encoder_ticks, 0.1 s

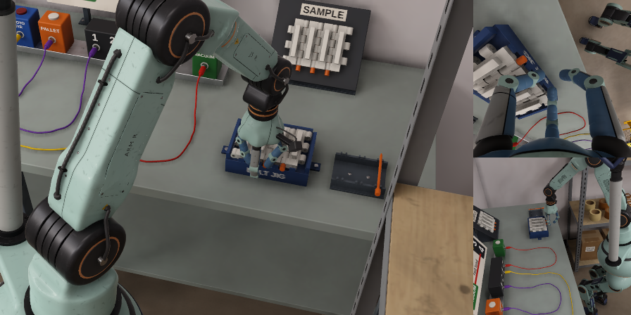R joints -17 16 113 -4 42 -147, 400 127 72, 1 1 -100, -97 24 0, 28, tips 0 -22 147, 19 11 147, -19 11 147. Torso joints 237. Base. Camera -173 -670 1054, 39 60 -70, 86 -51 4
1856,2226,3336,2005,2523,380,28,0,-22,147,19,11,147,-19,11,147,237,0,0,2048

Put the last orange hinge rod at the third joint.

1891,2241,3258,2016,2584,392,29,0,-22,146,20,11,147,-19,11,147,237,0,0,2048
